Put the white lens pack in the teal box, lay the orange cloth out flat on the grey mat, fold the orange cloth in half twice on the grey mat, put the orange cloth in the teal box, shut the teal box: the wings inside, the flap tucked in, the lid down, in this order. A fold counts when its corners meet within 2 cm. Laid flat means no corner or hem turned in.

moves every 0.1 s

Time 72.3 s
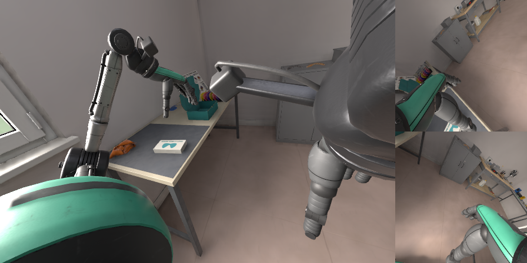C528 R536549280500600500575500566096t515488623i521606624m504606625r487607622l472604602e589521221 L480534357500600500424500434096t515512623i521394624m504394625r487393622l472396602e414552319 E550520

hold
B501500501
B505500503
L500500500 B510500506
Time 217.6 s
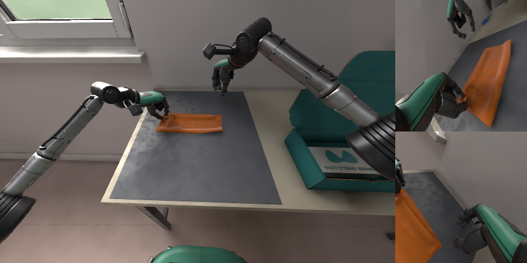C548 R520571367500600500469500595028t515525624i524569626m507569625r490540566l479539559e583547284 L464592356513598514434520427002t515465624i516441625m506456574r490460566l479461560e400574263 E503534

hold
hold
hold
L500500499
L500502499
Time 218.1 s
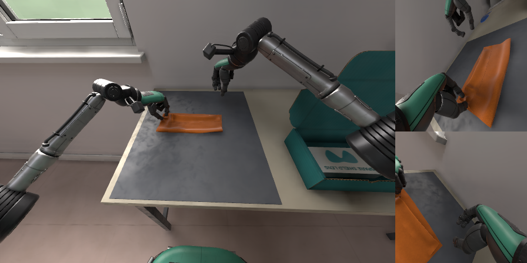C548 R520571367500600500469500595028t515525624i524569626m507569625r490540566l479539559e583547284 L464593356512598513434518427002t515466624i516441625m506456575r490460566l479461560e400574264 E503534

hold
hold
hold
Lt500495500i500504500
hold
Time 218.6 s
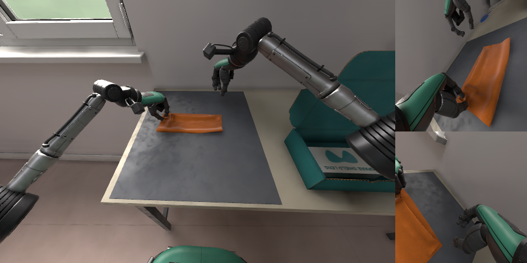C548 R520571367500600500469500595028t515525624i524569626m507569625r490540566l479539559e584547284 L464593356512598513434518427000t515464624i516442626m506456575r490460566l479461560e400574264 E503534

Lt500495500i501505500
Lt500495500i501505500
Lt500496500i501505500
Lt500495500i501505499
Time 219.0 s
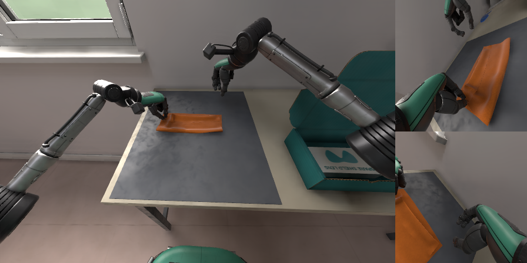C548 R520571367500600500469500595028t515525624i524569626m507569625r490540566l479539559e584547284 L464593356512598513434518427000t515459625i517446626m506456575r490460566l479461560e400574264 E503534

Lt500494500i501506499
Li500506498
Lt500495499i500504499
Lt501494499i500502500
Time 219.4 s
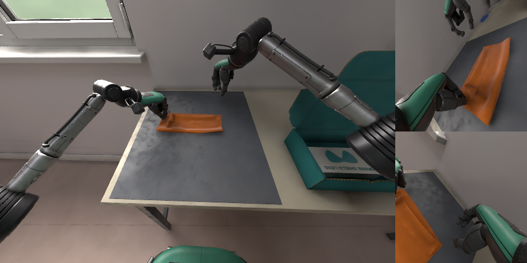C548 R520571367500600500469500595028t515525624i524569626m507569625r490540566l479539559e584547284 L464593356512598513434518427000t514457626i516448626m506456575r490460566l479461560e400574264 E503534

Lt501487496i501509497m500500498r500500499l500500499
Lt502480493i503517493m500500497r500500497l500500497
Lt503475490i504521491m500500497
Li504521490m500500497r500500497l501500497
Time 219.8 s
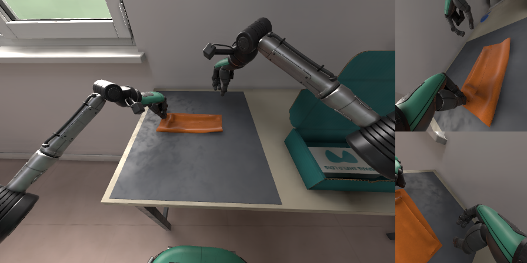C548 R520571367500600500469500595028t515525624i524569626m507569625r490540566l479539559e584547284 L464593356512598513434518427000t512456625i518451625m506456572r490460563l479461557e400574264 E503534

Li502520490m500500497r500500497l501500498
Lm500500497l501500498
Lm500500497r500500497l500500498
Li503519491m500500497r500500497l500500498
Lm500500497l500500498
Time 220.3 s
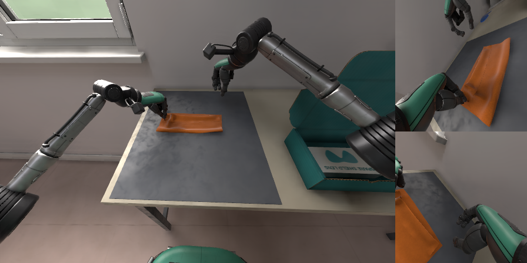C548 R520571367500600500469500595028t515525624i524569626m507569625r490540566l479539559e584547284 L464593356512598513434518427000t509452624i518454624m506455569r490460559l479461554e400574264 E503534

L500498500r500499498l500499498
L500496501499498501500m500500497
L499494501498496501500r500499499l500499499
L499493501499496501500m500500497r499499499l500499499
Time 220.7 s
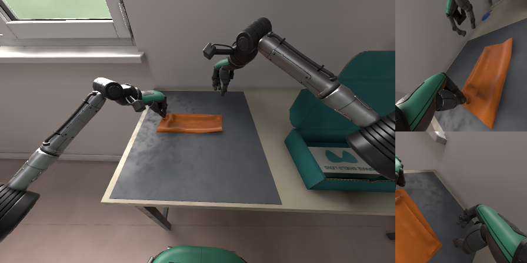C548 R520571367500600500469500595028t515525624i524569626m507569625r490540566l479539559e584547284 L464592356511599512436516425000t508452623i517454624m506454568r491459558l479460552e401574265 E503534

L500493502499496501500
L500493502498496502500t507501501i499496501r499499499l500499499
L499494501t507504501m501503500r500500503l500501503
L500496500500499500500m501503503r500501505l501502505
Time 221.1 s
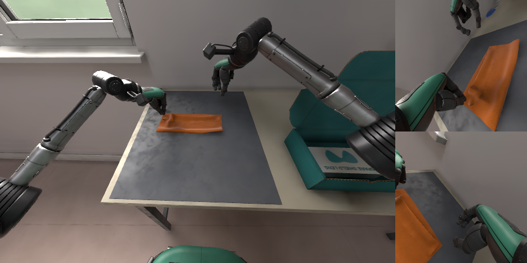C548 R520571367500600500469500595028t515525624i524569626m507569625r490540566l479539559e583547284 L463589357508599511440513422000t508455624i517451625m506454566r490459557l478459552e401572266 E503534

Lm500502505r500501507l501502506
L500500500t509483493i503516493m500500502r500500502l501500502
Lt509480492i504518492m500500497r500499498l500499498
Li503517492m500500497
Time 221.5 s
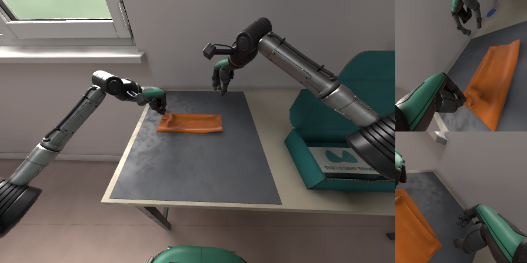C548 R520571367500600500469500595028t515525624i524569626m507569625r490540566l479539559e583547284 L463589357509599511440514421000t508454623i518455624m506456569r490459562l479460556e401572266 E503534

Lt509485494i503513494m500500497r500500497
Lt509487495i502511495m500500497r500499497l500499498
hold
Lt507503502i499494502m500500499r500499500
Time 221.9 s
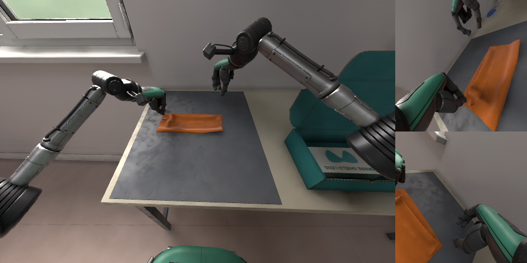C548 R520571367500600500469500595028t515525624i524569626m507569625r490540566l479539559e584547284 L463589357509599511440514421000t508454623i518455624m506456565r490458558l478459553e401572266 E503534

Lm500500504r500501503l501501503
Lm500500506r500501505l501502505
Lt508486495i502512495r500501505
Li502512495m500500501r500500501l500500501
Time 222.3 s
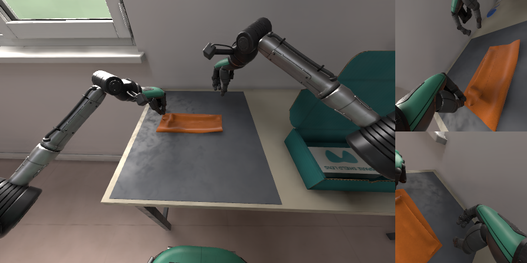C548 R520571367500600500469500595028t515525624i524569626m507569625r490540566l479539559e584547284 L463589357509599511440514421000t508456624i518453624m506456571r490459563l479461557e401572266 E503534

Lt507499500i499499500m500500498r500500498l500499498
Lt507503502i498494502m500501500r500500499l500500499
Lt507503502m500500502r500500502l500501502
Lt509482493i503515493m500500499r500500499l500500499
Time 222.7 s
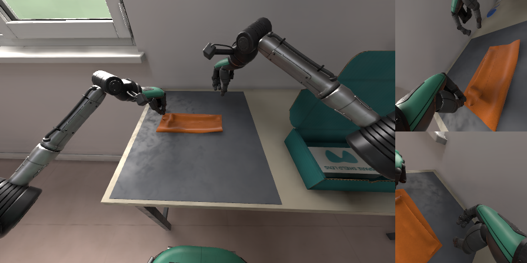C548 R520571367500600500469500595028t515525624i524569626m507569625r490540566l479539559e584547284 L463589357509599511440514421000t508456624i518452624m506457571r490459562l479461556e401572266 E503534

Lt508486495i502512495m500500497r500499497
Lt507502501i499496501m500500498r500500498l500499498
Lm500500502r500500502l500500502
Lm500500504r500501504l500501503
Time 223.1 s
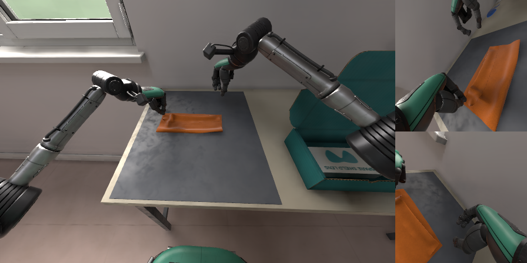C548 R520571367500600500469500595028t515525624i524569626m507569625r490540566l479539559e584547284 L463589357509599511440514421000t508455623i518453624m506456569r490459561l479460555e401572266 E503534

Ri500499500m500499500 Lt509481493i503516493m500500501r500500501l500500501
R497499499 L498498499t509486495i502512495
R493499498 L495497499499501499500t508501499i500496500m500500501r500500501l500500501
R488500497 L492496498499503498500t507516502i498487501m500500502l501501502
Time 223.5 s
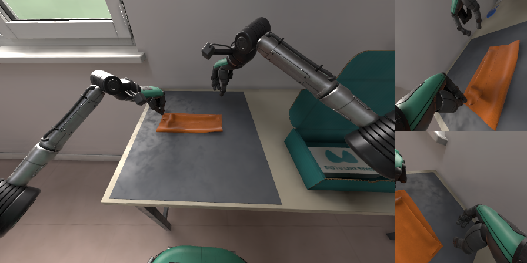C548 R519571367500600500469500595028t515525624i524568626m506568625r490540566l479539559e583547284 L462588357509599510440514422000t509453622i519456623m506456571r490459563l478460557e401572266 E503534

R484501496500499500500 L490494497499504497500t506520502i497482502m500500504r500500502l501501503
R479502495e491498504 L487493495499504496500i497479503r500500502l500500502
R476504495 L484492493498505495500t503509501l500500501
R474504495500499500500 L483492491498506495500
